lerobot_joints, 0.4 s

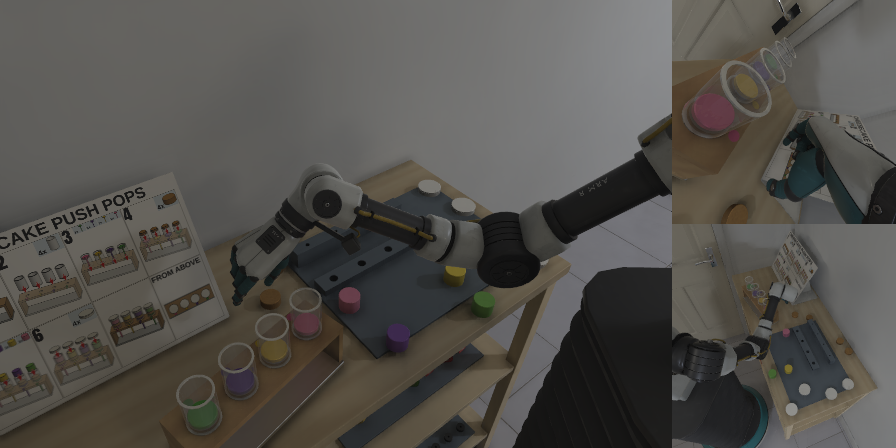R joints 34 8 79 31 -72 -56, 635 -231 127, 32 -12 -94, 64 76 12, 37, tips 15 11 125, 15 83 126, 6 43 74, -10 40 66, -21 39 60. Torso joints 459. Base. Camera 484 382 803, 1 -76 -65, -100 -2 1
{"j1.pos": 33.8, "j2.pos": 7.8, "j3.pos": 79.2, "j4.pos": 30.7, "j5.pos": -71.8, "j6.pos": -55.8, "grip.pos": 39, "thumb_x.pos": 14.8, "thumb_y.pos": 10.9, "thumb_z.pos": 124.6, "index_x.pos": 14.7, "index_y.pos": 83.1, "index_z.pos": 125.8, "middle_x.pos": 6.5, "middle_y.pos": 43.4, "middle_z.pos": 74.1, "ring_x.pos": -9.8, "ring_y.pos": 40.0, "ring_z.pos": 65.8, "little_x.pos": -21.5, "little_y.pos": 39.4, "little_z.pos": 59.5, "t1.pos": 459.4, "forward.pos": 0.0, "left.pos": 0.0, "turn_left.pos": 0.0}

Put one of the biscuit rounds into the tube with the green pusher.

{"j1.pos": 37.0, "j2.pos": 10.8, "j3.pos": 67.8, "j4.pos": 29.5, "j5.pos": -69.1, "j6.pos": -43.0, "grip.pos": 39, "thumb_x.pos": 14.9, "thumb_y.pos": 10.5, "thumb_z.pos": 124.6, "index_x.pos": 14.7, "index_y.pos": 83.3, "index_z.pos": 125.8, "middle_x.pos": 6.5, "middle_y.pos": 43.3, "middle_z.pos": 73.8, "ring_x.pos": -9.9, "ring_y.pos": 40.2, "ring_z.pos": 65.2, "little_x.pos": -21.1, "little_y.pos": 39.3, "little_z.pos": 58.9, "t1.pos": 459.4, "forward.pos": -0.1, "left.pos": -0.2, "turn_left.pos": 0.0}
